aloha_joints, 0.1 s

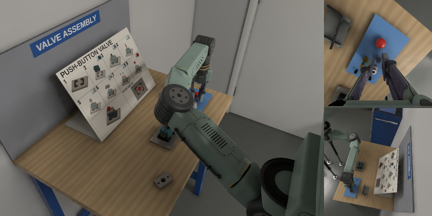R joints 10 108 94 79 71 90 -29, 602 -454 909, 0 0 -100, -86 -51 0, 20. Torso joints 617. Base. Camera 340 411 1628, 33 -67 -67, -88 -47 3
[0.182, 1.887, 1.643, 1.370, 1.247, 1.570, -0.506, 0.17, 0.617, 0.000, 0.000, 0.000]

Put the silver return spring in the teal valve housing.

[0.179, 1.878, 1.650, 1.377, 1.255, 1.559, -0.508, 0.17, 0.617, 0.000, 0.000, 0.000]
